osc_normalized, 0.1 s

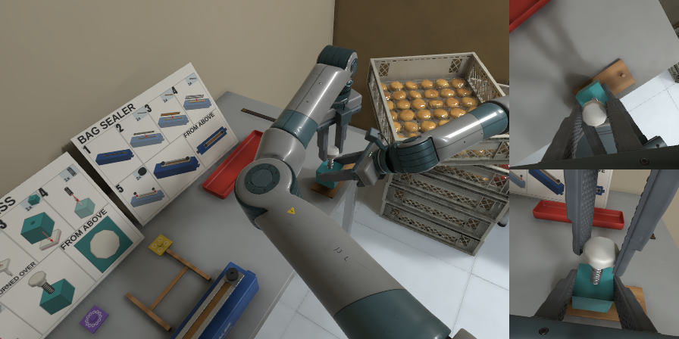R 681 -21 61, 73 33 -60, 41 -91 0, 57. L 680 -22 133, 0 0 -100, -2 -100 0, 41. Camera 180 427 782, 63 -28 -72, -51 -85 -11

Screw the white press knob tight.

[0.000, 0.000, 0.000, 0.000, 0.000, 0.000, 0.24, 0.000, 0.000, 0.000, 0.005, -0.001, -0.310, 0.38]
